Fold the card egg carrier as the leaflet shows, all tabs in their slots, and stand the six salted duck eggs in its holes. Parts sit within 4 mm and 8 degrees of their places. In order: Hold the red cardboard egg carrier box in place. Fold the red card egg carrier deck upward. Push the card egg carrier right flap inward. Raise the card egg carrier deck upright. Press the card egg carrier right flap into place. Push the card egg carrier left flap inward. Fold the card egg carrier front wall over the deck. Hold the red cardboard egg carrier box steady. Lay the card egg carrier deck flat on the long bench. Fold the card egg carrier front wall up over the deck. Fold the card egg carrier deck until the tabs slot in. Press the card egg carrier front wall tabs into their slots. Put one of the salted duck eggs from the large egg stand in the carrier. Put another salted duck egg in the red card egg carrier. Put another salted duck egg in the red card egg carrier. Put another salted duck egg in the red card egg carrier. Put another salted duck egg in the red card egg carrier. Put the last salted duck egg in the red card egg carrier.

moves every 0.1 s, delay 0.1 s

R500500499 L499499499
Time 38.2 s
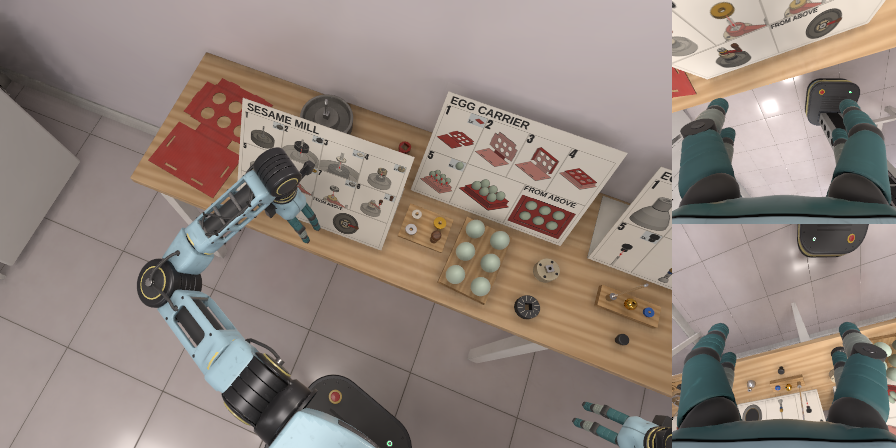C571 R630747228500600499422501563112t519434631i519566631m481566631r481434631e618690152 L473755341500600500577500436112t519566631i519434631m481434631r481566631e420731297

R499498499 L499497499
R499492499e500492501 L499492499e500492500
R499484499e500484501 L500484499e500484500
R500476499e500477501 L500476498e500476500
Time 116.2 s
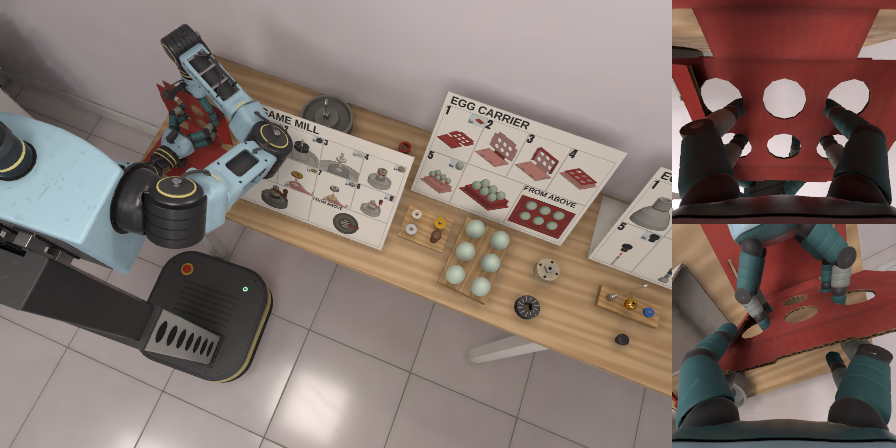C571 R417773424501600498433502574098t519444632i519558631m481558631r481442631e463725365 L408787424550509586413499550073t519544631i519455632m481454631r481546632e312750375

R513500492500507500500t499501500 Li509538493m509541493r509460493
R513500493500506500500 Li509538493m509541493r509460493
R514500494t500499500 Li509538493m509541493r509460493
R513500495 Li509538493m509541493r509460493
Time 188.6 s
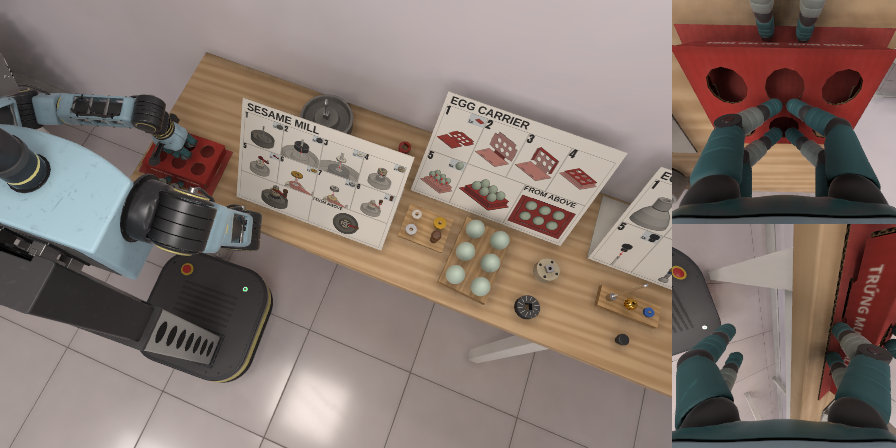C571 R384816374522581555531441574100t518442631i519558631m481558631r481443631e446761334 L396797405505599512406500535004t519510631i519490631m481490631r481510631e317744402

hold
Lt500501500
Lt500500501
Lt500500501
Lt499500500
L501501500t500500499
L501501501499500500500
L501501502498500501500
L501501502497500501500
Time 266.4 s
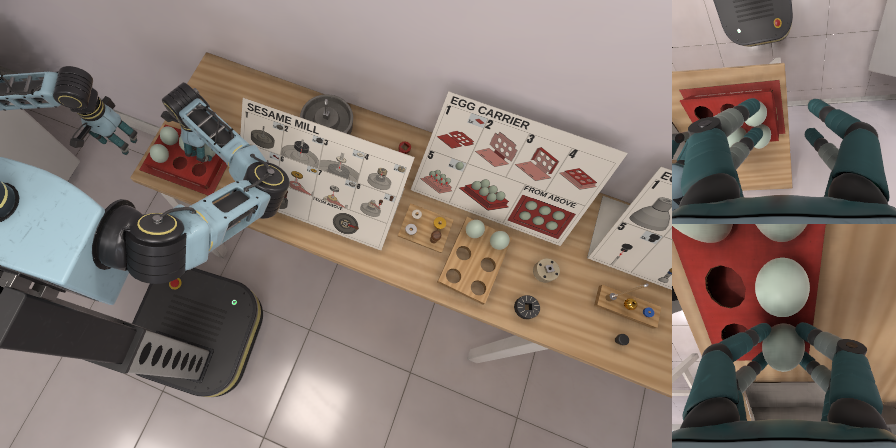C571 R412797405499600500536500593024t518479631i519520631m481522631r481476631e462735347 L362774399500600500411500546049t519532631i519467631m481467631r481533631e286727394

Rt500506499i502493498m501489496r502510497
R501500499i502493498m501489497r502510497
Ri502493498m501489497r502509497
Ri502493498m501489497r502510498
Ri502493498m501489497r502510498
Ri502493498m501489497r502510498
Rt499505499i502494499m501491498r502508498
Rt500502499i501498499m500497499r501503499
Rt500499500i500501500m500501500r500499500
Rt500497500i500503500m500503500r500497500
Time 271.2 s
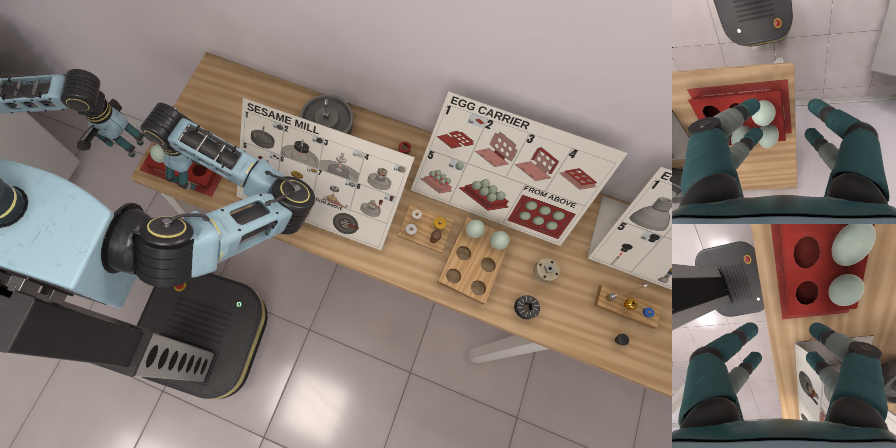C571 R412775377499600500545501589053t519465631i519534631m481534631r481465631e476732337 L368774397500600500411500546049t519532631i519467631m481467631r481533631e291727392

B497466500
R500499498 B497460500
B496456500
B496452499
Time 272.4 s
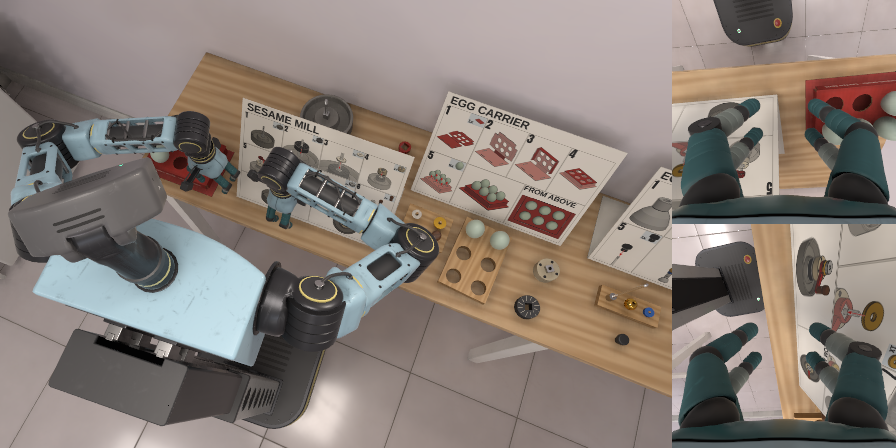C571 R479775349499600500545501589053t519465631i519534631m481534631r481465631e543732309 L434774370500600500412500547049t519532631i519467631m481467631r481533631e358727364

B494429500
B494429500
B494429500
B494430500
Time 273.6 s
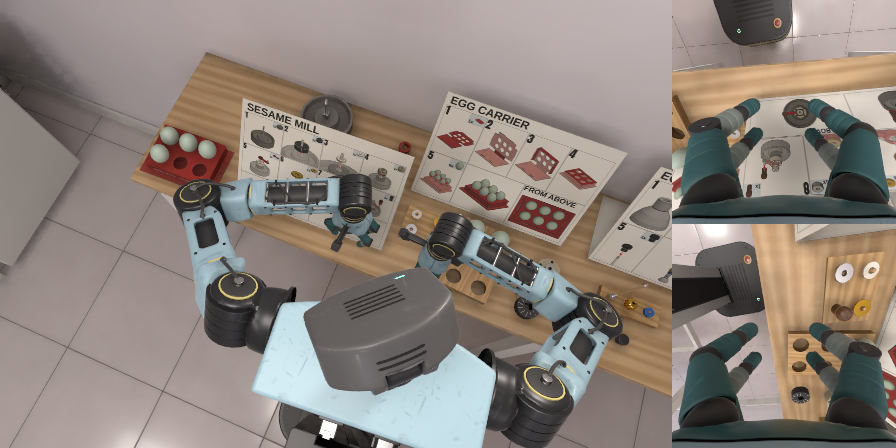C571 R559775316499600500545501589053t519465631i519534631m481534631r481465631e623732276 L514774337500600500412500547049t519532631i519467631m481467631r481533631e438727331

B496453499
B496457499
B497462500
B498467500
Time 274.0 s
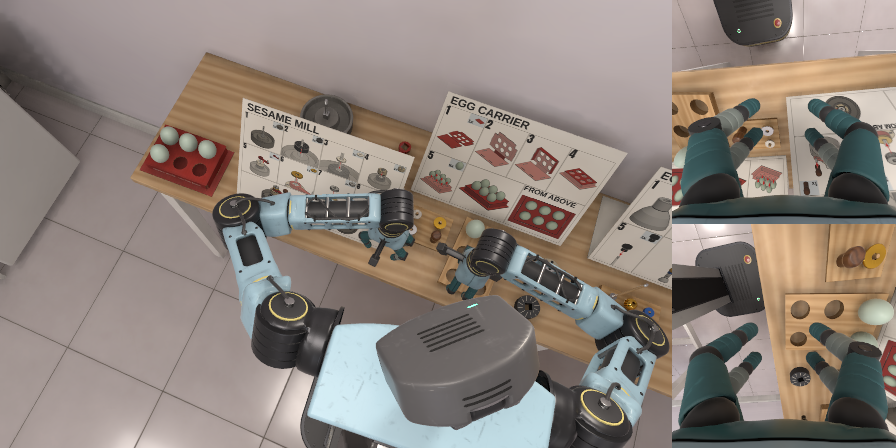C571 R577775308499600500545501589053t519465631i519534631m481534631r481465631e640732268 L532774329500600500412500547049t519532631i519467631m481467631r481533631e456727324

B498472500
B498478500
B498483500
B499489500
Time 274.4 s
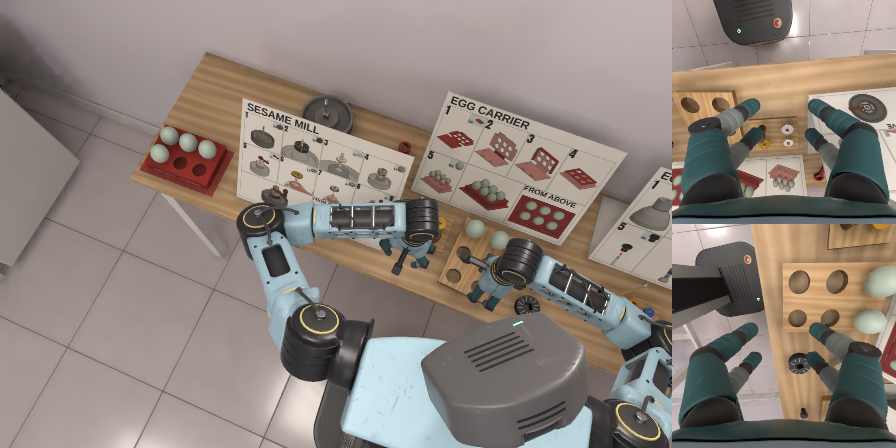C571 R586775305499600500545501589053t519465631i519534631m481534631r481465631e648732265 L541774326500600500412500547049t519532631i519467631m481467631r481533631e464727321

B499494500
hold
hold
hold
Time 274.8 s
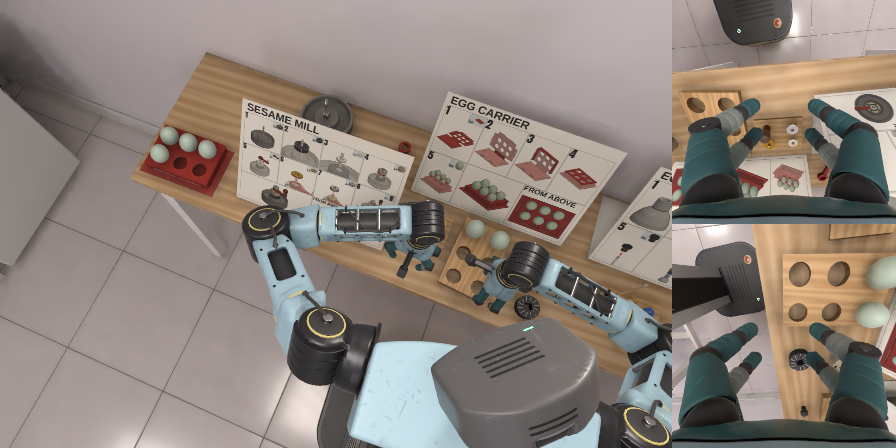C571 R587775304499600500545501589053t519465631i519534631m481534631r481465631e651732264 L543774325500600500412500547049t519532631i519467631m481467631r481533631e467727320

hold
hold
R502500502
R504500506
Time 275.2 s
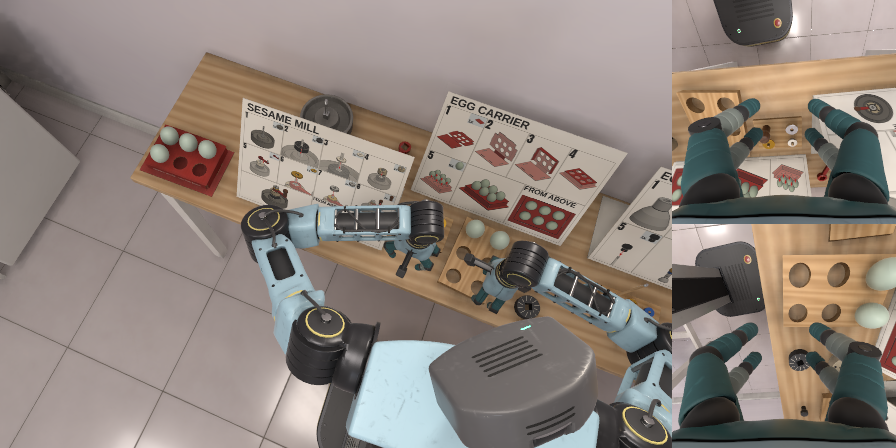C571 R587775304499600500545501589053t519465631i519534631m481534631r481465631e651732264 L542774325500600500412500547049t519532631i519467631m481467631r481533631e467727320

R508500514
R511500522501500499500
R514501529503500499500
R516501533504500498500
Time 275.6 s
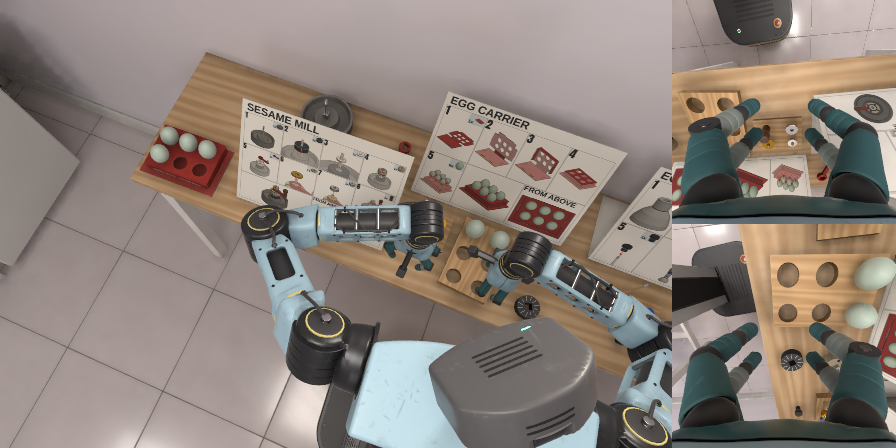C571 R591775311500600501545500589053t519465631i519534631m481534631r481465631e651731265 L542774325500600500412500547049t519532631i519467631m481467631r481533631e467727320

R518502535505500498500
R519502535505500498500
R519504534505500498500
R519507533505500497500
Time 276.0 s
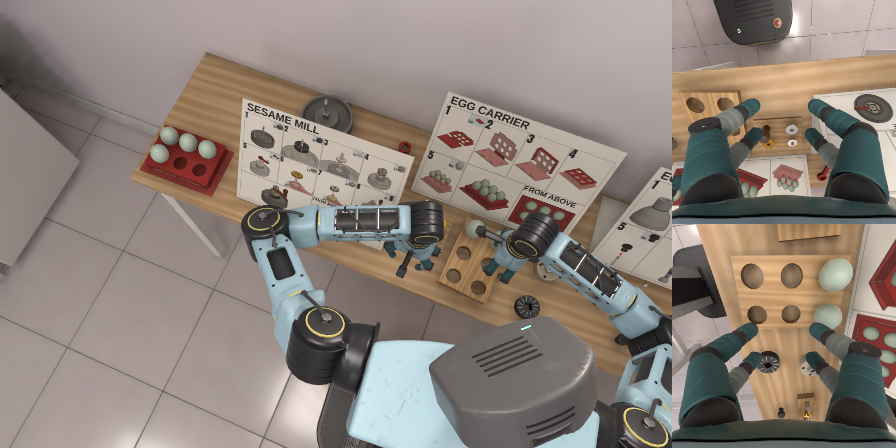C571 R597776324502600505546494589053t519465631i519534631m481534631r481465631e650729268 L542774325500600500412500547049t519532631i519467631m481467631r481533631e467727320

R517513532506500497500
R515519531506500497500
R513526528
R511530525503499499500
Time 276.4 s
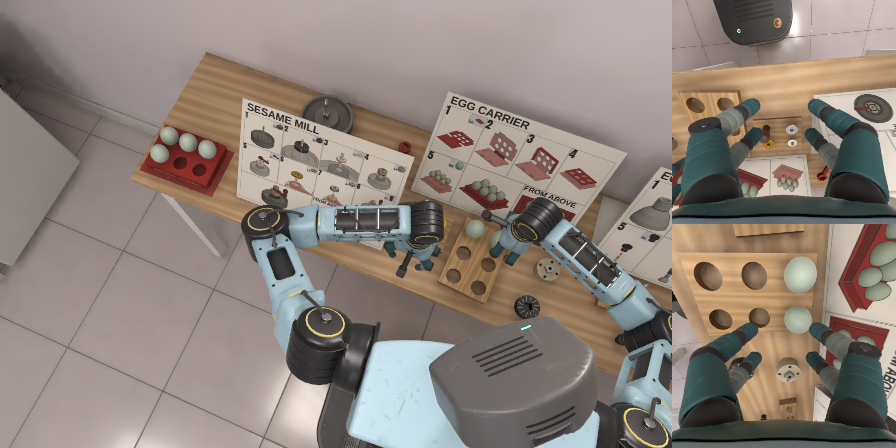C571 R603783336505599510545489588053t519465631i519534631m481534631r481465631e648729270 L542774325500600500412500547049t519532631i519467631m481467631r481533631e467727320

R509534517
R506534510e493506502
R504530504
R502523501
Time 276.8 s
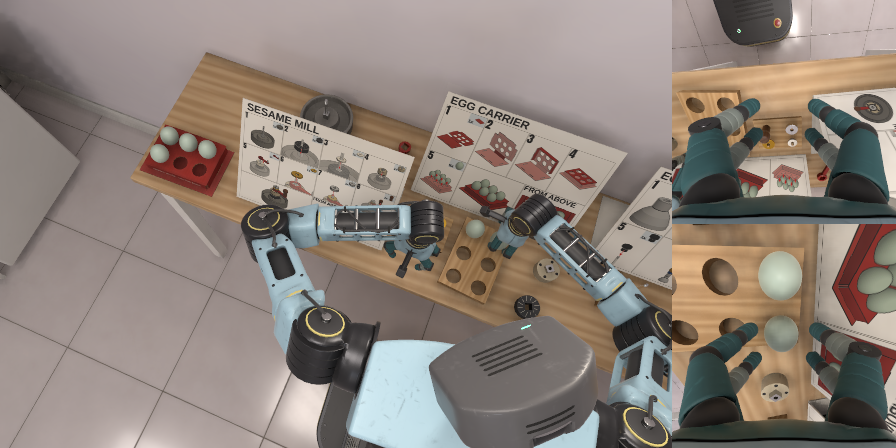C571 R606793341505599511545488589053t519465631i519534631m481534631r481465631e645731271 L542774325500600500412500547049t519532631i519467631m481467631r481533631e467727320

R500516499
R499510499
R500505499
R500502499
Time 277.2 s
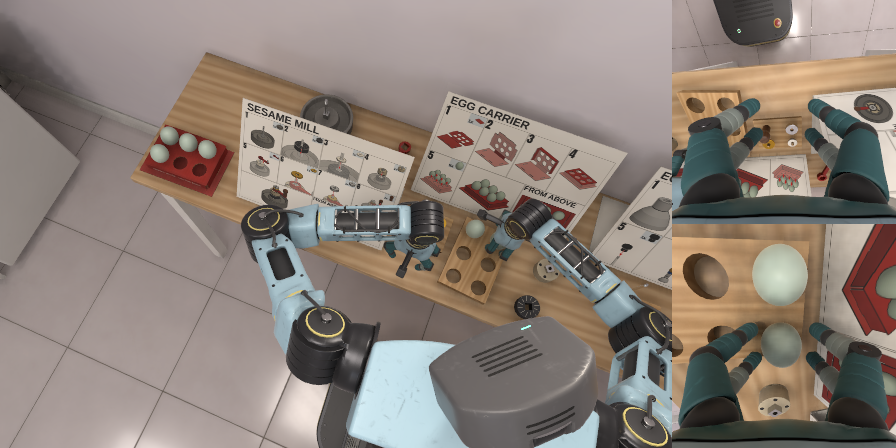C571 R606799341505599512545487589053t519465631i519534631m481534631r481465631e644733271 L542774325500600500412500547049t519532631i519467631m481467631r481533631e467727320

hold
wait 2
R500500497t500505500i500495500m500495500r500505500
R500500495
Rt500505500i500495500r500505500
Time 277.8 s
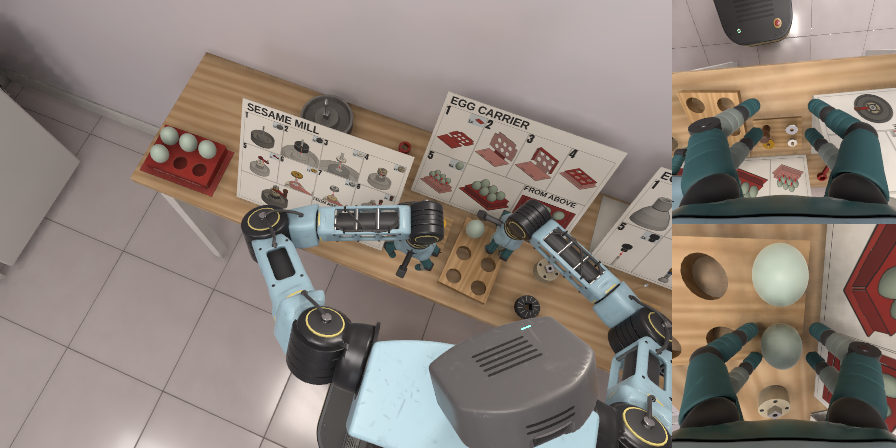C571 R606799341505599512545487589048t519468631i519532631m481532631r481467631e644733271 L542774325500600500412500547049t519532631i519467631m481467631r481533631e467727320

R500500497t500505500i500495500m500495500r500505500
Rt500505500i500495500m500495500r500506500
Rt500505500i500495500r500506500
Rt500506500i500495500m500495500r500506500
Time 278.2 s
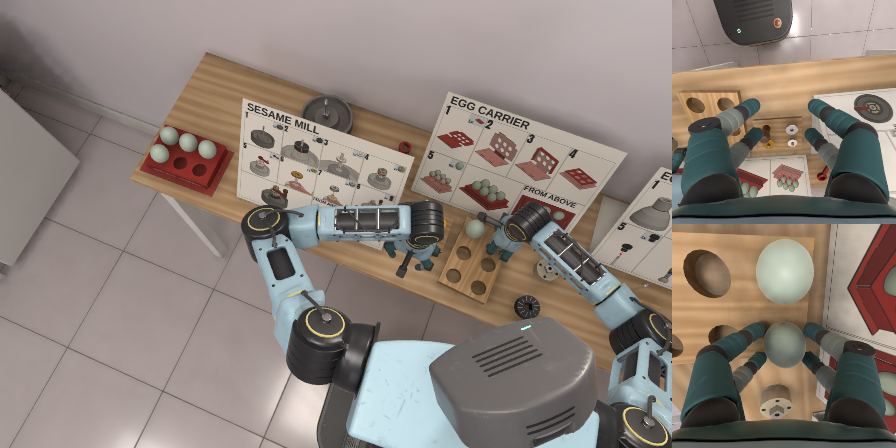C571 R606800340505599512545487589037t519474631i519527631m481527631r481473631e644733270 L542774325500600500412500547049t519532631i519467631m481467631r481533631e467727320

Rt500506500i500495500m500495500r500506500
Rt500506500i500495500r500506500
Rt500502499i500498499m500499499r500502499
Rt500504498i500493498m500494498r500507498
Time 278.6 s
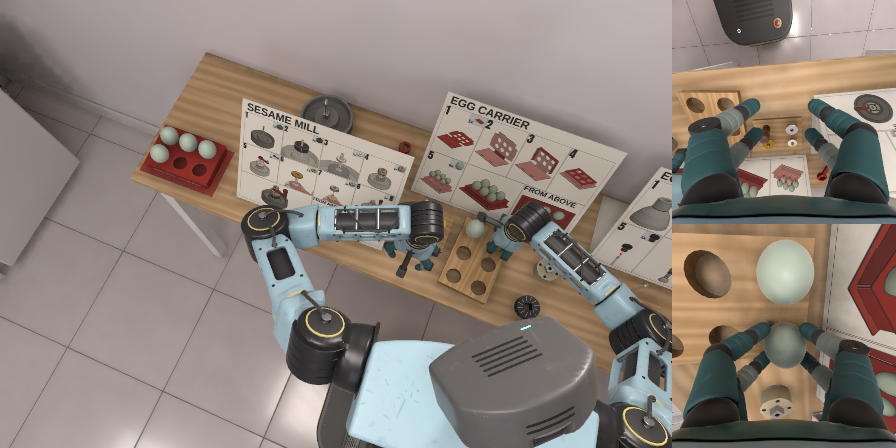C571 R606799340505599512545487589029t519479632i519523631m481524631r481478632e644733270 L542774325500600500412500547049t519532631i519467631m481467631r481533631e467727320

Rt500507497i500489496m500489497r500511496
Ri500489497r500510497
Lt500503500i500498500m500498500r500502500
R500496498t499505499m500491498
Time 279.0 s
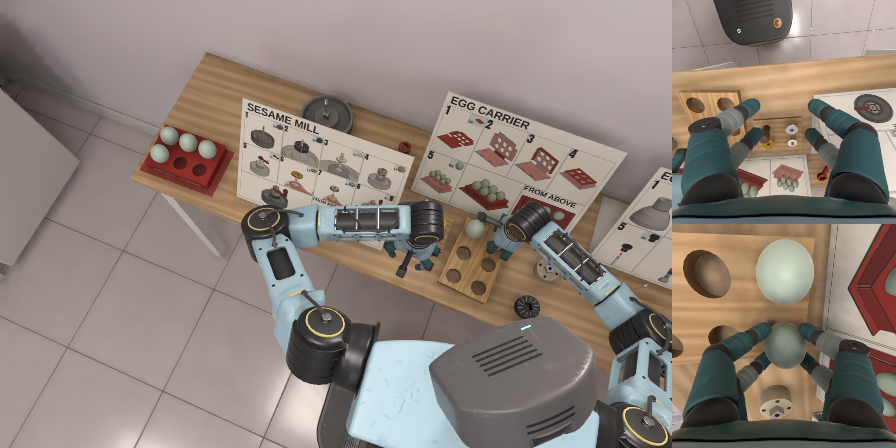C571 R606800340505599512545487589026t519480630i519522631m481522631r481479631e644733270 L542774325500600500412500547049t519533631i519467631m481467631r481533631e467727320

R500492498
R500485498
R500477497 Li500499500m500499500
R502469492 L503500501
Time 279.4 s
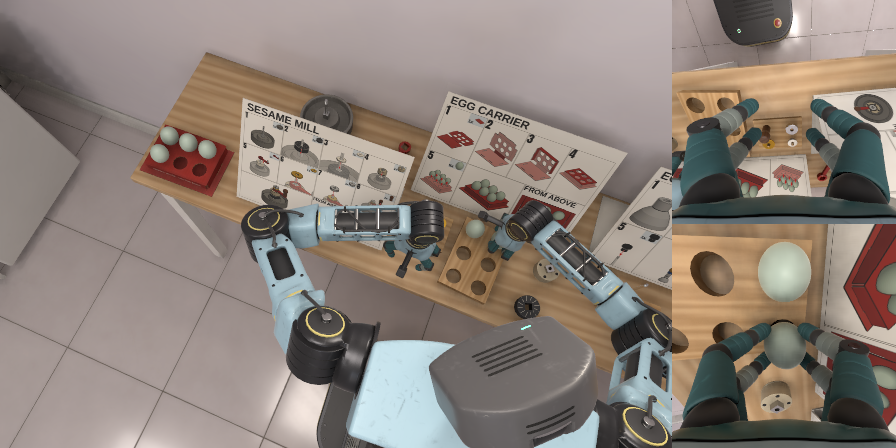C571 R606796340505599512545487589026t519479631i519522631m481522631r481479631e645733270 L542774325500600500412500547053t519535631i519466631m481466631r481534631e467727320

R503465485 L508500503
R506467476499500500500 L517500508
R508472468497500501500 L525500512
R511478462496500502500 L534500515
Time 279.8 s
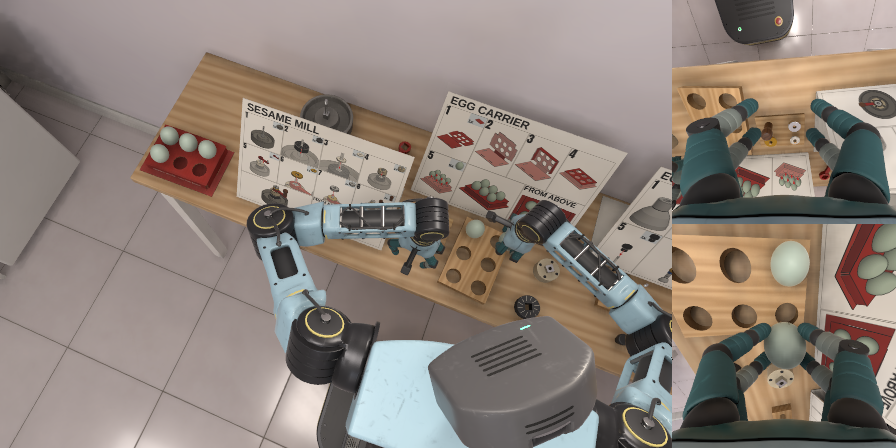C571 R607785334505599512545487589026t519479631i519522631m481522631r481479631e650730268 L546774327500600500412500547054t519535631i519465631m481465631r481534631e469727321

R511483459495501502500e522492476 L539499516
R511487457495500502500e521490475 L542499517
R510490457495500502500 L543499518
R510492457495500502500 L542501519
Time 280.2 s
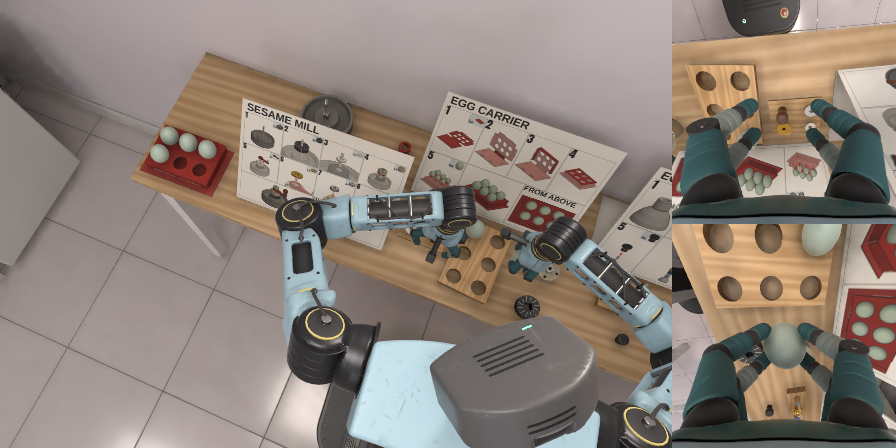C571 R611778319502600507545492589026t519479631i519522631m481522631r481479631e660726257 L562774334499600499412500547054t519535631i519465631m481465631r481534631e487728325

R511494457495500502500 L541503519
R511495457495500502500 L540505520
R510495457495500502500 L540507520
R508495459 L540511519
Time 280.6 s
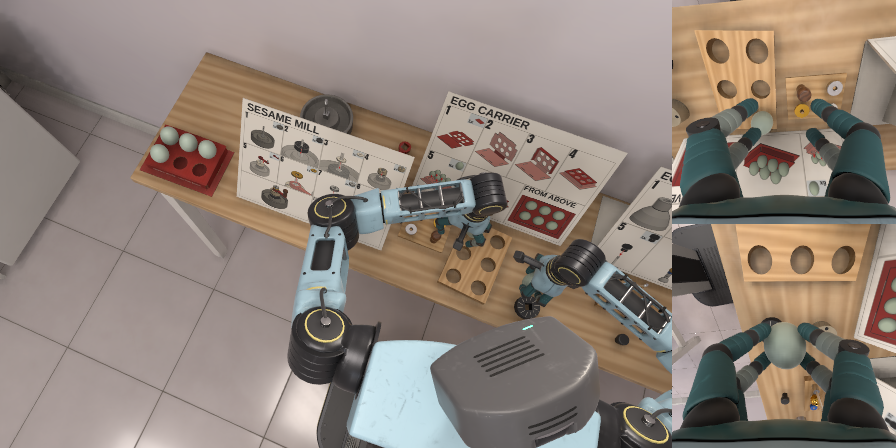C571 R615776304500600503545498589026t519479631i519522631m481522631r481479631e666722245 L577776341499600499412500547054t519535631i519465631m481465631r481534631e502726325

R507497463497500501500 L538516518
R505498472 L532525517
R503498481 L525533515
R501498490 L516538510
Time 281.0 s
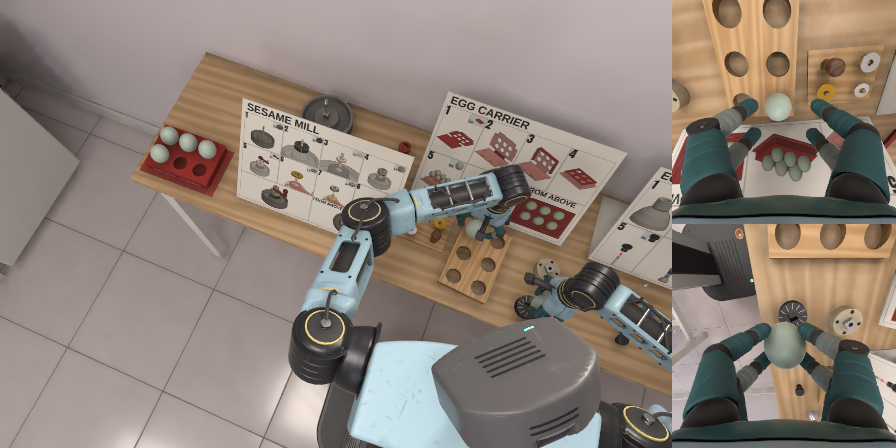C571 R618776293499600501545500589026t519479631i519522631m481522631r481479631e669718237 L589784347499600499412500547054t519535631i519465631m481465631r481534631e517725322

L509538506
L503533503
L500526501
L498518500
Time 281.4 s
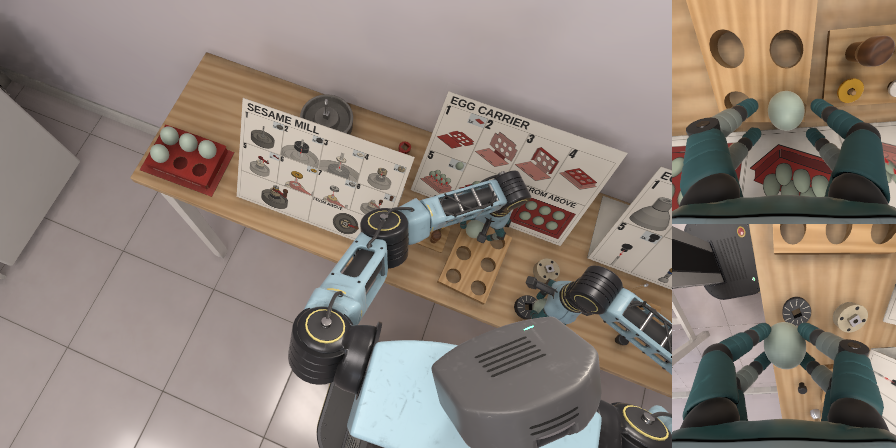C571 R618775292499600500545500589026t519479631i519522631m481522631r481479631e670718236 L592796349499600500412500547054t519535631i519465631m481465631r481534631e523727317

L498512499
L498507499
hold
hold
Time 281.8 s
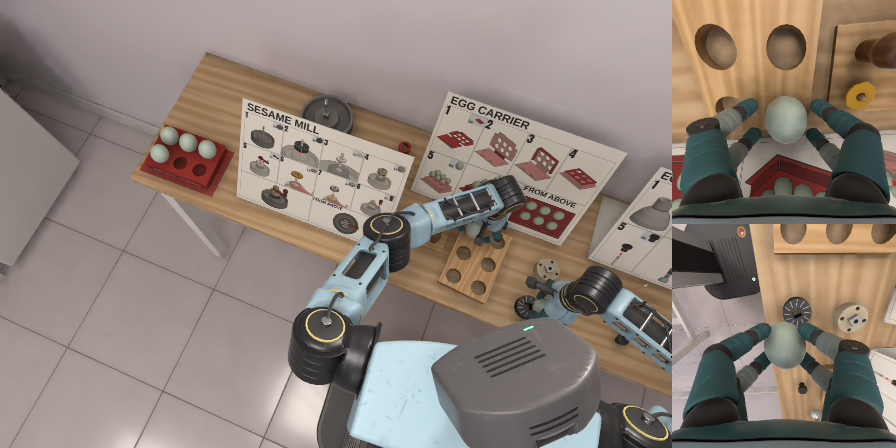C571 R618775292499600500545500589026t519479631i519522631m481522631r481479631e670718236 L592800349500600500412500547054t519535631i519465631m481465631r481534631e524728316

L498499499
hold
hold
L496499498t500495500i500505500m500505500r500495500
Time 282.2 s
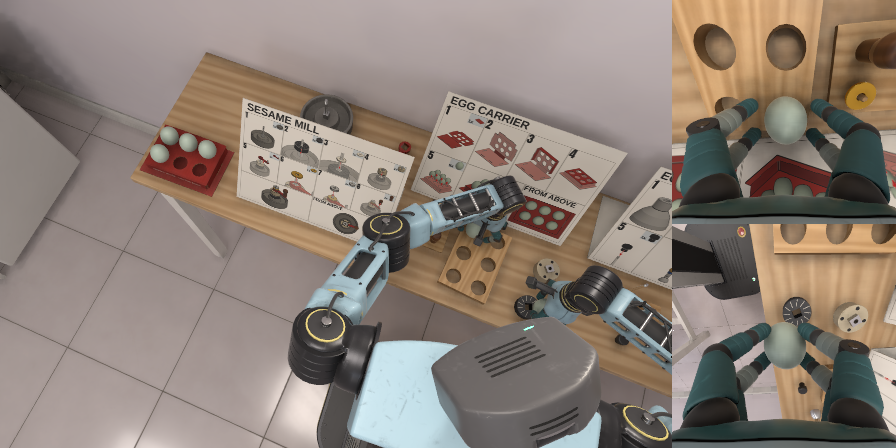C571 R618775292499600500545500589026t519479631i519522631m481522631r481479631e670718236 L591800349500600500412500547054t519535631i519465631m481465631r481534631e524728317

L495499497
L495499497t500495500i500505500m500505500
Lt500495500i500505500m500505500r500495500
Lt500496500i500505500m500505500r500496500
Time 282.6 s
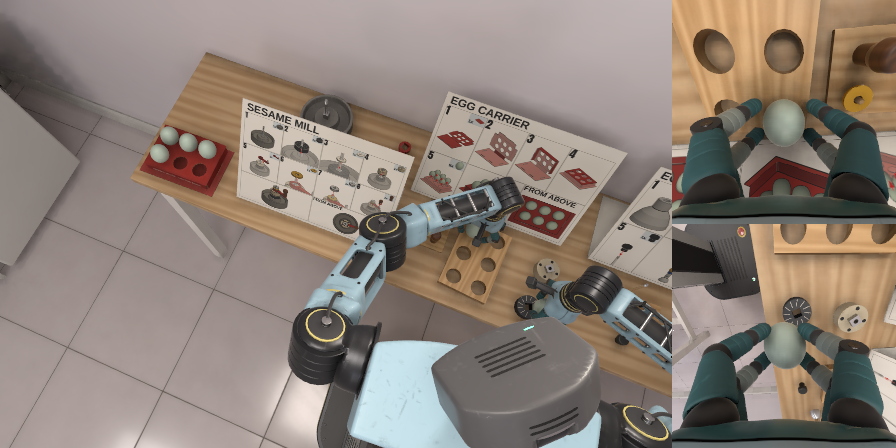C571 R618775292499600500545500589026t519479631i519522631m481522631r481479631e670718236 L590800349500600500412500547043t519530631i519470631m481470631r481530631e522729317

Lt500496500i500505500m500505500r500496500
Lt500496500i500505500m500505500r500496500
Lt500496500i500505500m500505500r500496500
L498500499t500496500i500505500m500499500r500496500
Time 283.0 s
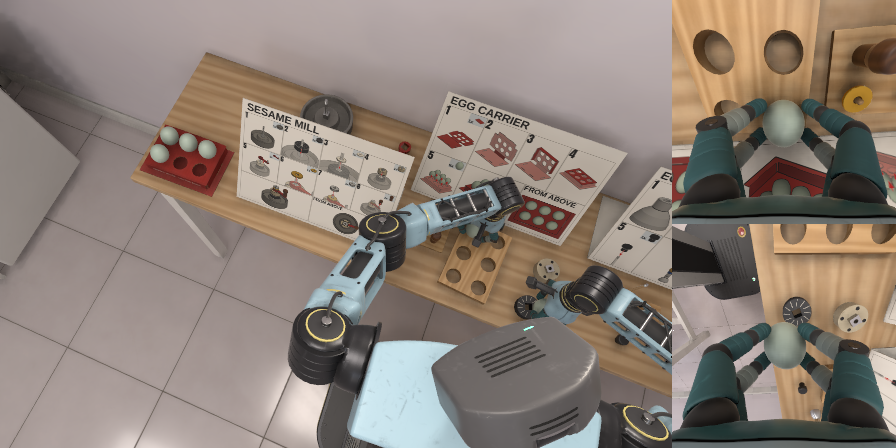C571 R618776292499600500545500589026t519479631i519522631m481522631r481479631e670718236 L591800349500600500412500547033t519525631i519475631m481474631r481526631e522729317

Lt500496500i500505500m500499500r500499500
Lt500496500i500505500r500501500
Lt500496500i500501500
Lt500496500
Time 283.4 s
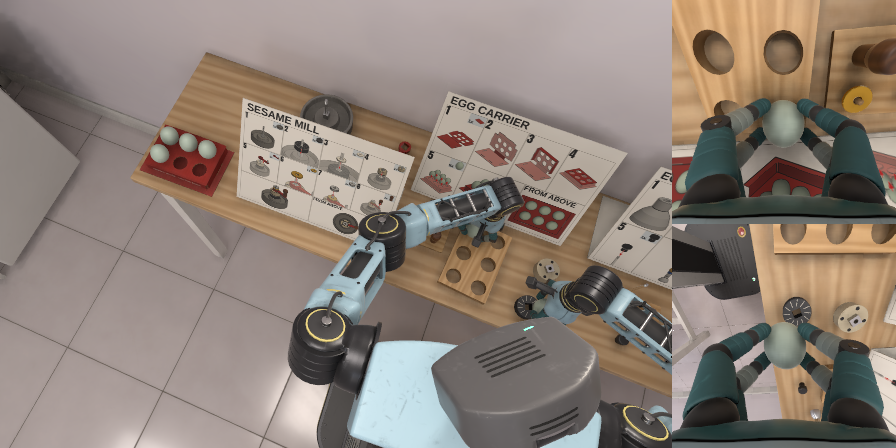C571 R618775292499600500545500589026t519479631i519522631m481522631r481479631e670718236 L590800349500600500412500547025t519520631i519478632m481473631r481526631e522729317

Lt500499499i500505498m500504499r500496499
Lt500497499i500511497m500509498r500491498
Lt500495498i500513496m500512497r500489498
Lt500496499i500510497m500509498r500492498
Ri499491498m499490497r499509497 Lt500497499i500507498m500506499r500494499
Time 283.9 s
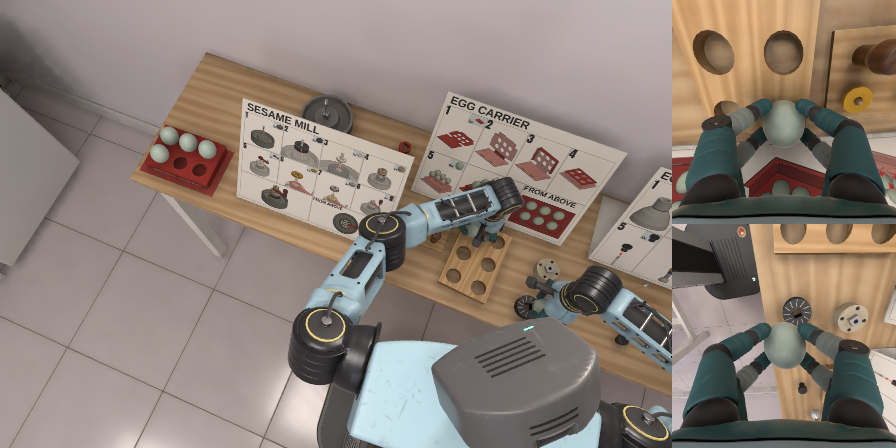C571 R618776292499600500545500589026t519479631i519522631m481522631r481479631e670718236 L590800349500600500412500547022t519519630i519481631m481476631r481524631e522729317

hold
L498496500
L499492499
L500485499
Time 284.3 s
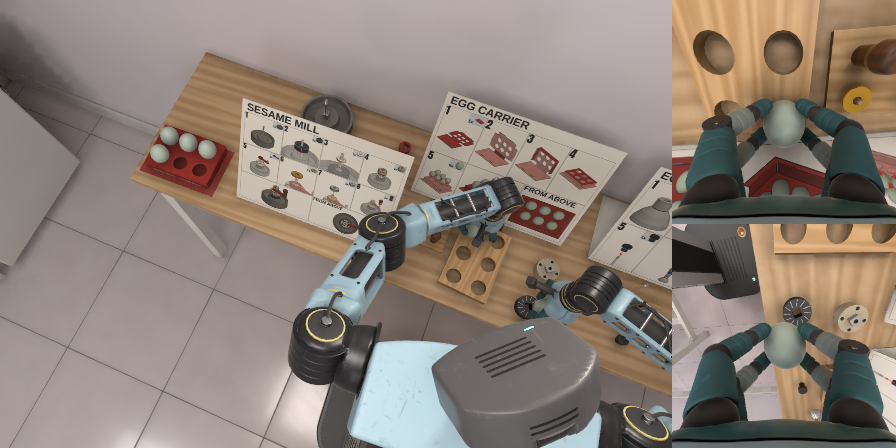C571 R618776292499600500545500589026t519479631i519522631m481522631r481479631e670718236 L590799349500600500412500547023t519519630i519480631m481476631r481524631e521728317

L500477497
L497469491
L493463484t499496499i500508498m500507498r500492498
L487465475i500509498m500508498r500491498e476497512
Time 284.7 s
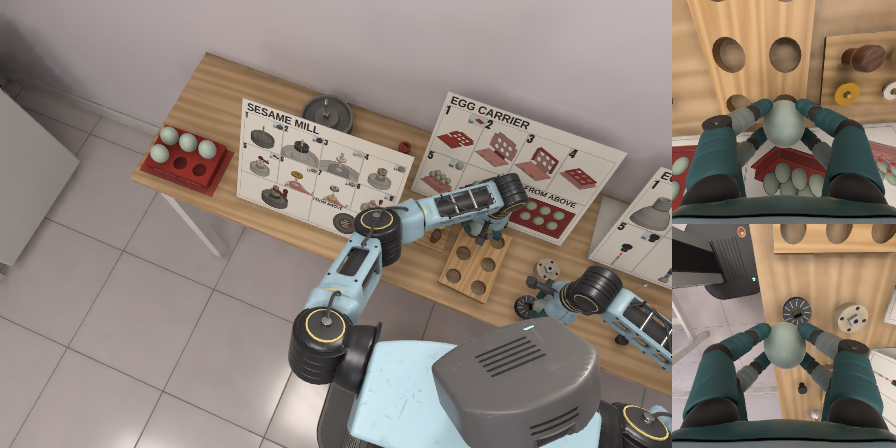C571 R618776292499600500545501589026t519479631i519522631m481522631r481479631e670718236 L590789346500600501412500547023t519519630i519480631m481476631r481524631e517727320

L481471469t500495499i500510497m500509498r500490497
L477478464
L476482462
L476485459
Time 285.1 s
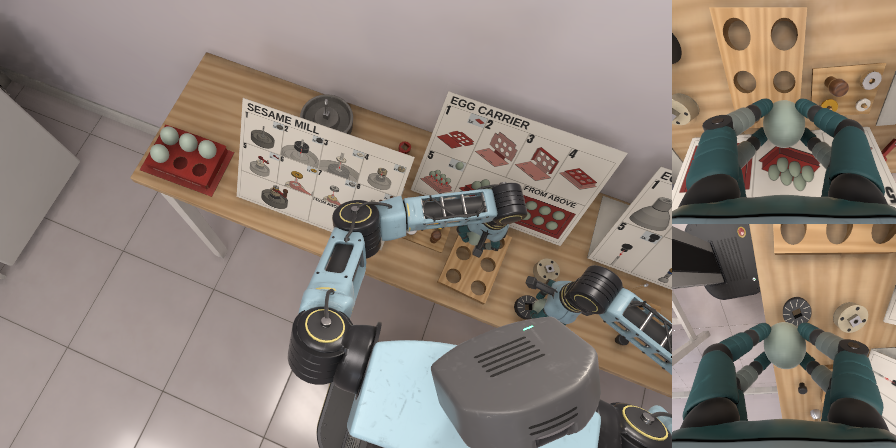C571 R618775292499600500545501589026t519479631i519522631m481522631r481479631e670718236 L583781335501600501412500547022t519519631i519481631m481476631r481524631e507728323

L476487457
L476489457
L477491459
L481494466
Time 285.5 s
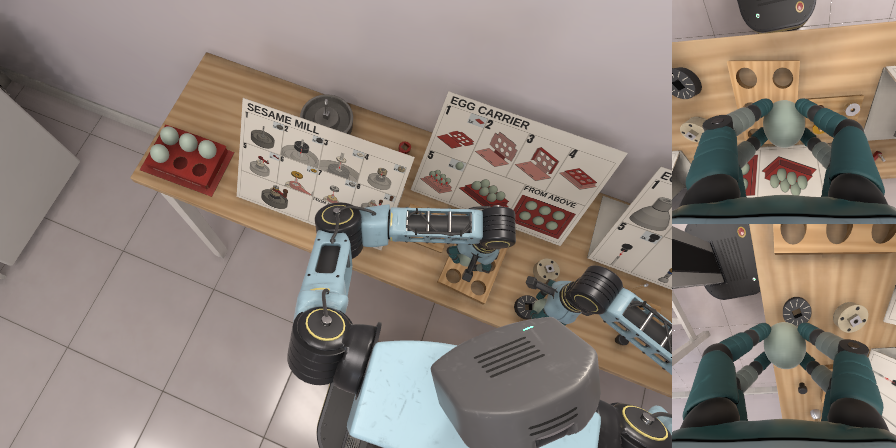C571 R618775292499600500545501589026t519479631i519522631m481522631r481479631e670718236 L576776320501600501412500547022t519519631i519481631m481476631r481524631e499731323

L487496476
L493498486
hold
hold
